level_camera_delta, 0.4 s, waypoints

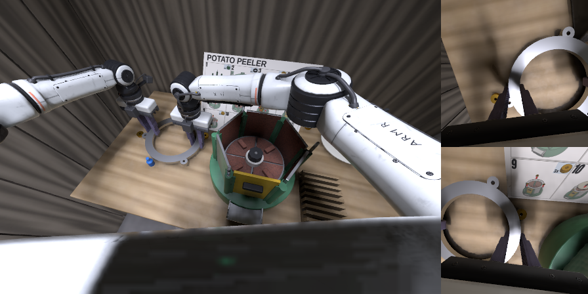R -94 493 349, 0 100 0, 95 0 -30, 28. L -295 493 418, 0 100 0, 95 0 -30, 28. Base. Head -3 56. Camera 523, 0 83 56, 100 0 0

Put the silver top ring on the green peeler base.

R507498501500496500472 L504498490499496500472 E500500
